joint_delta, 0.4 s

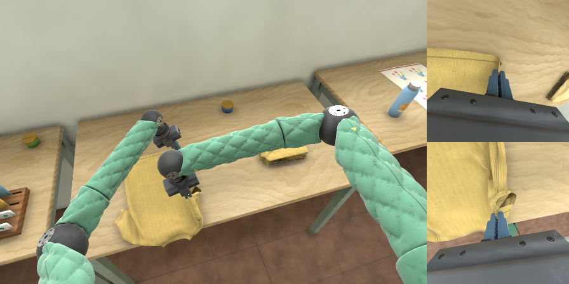R joints 80 18 -100 102 -103 88 81, 669 83 897, 0 -15 -99, 10 -98 15, 3. L joints 59 24 -63 69 76 -78 36, 941 76 846, 0 -37 -93, 0 -93 37, 3. Torso joints 754. Base. Camera 219 112 1725, 62 -18 -77, -27 -96 0

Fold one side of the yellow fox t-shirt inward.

R496399465409506543415501 L452523563492586548414499 B500500500
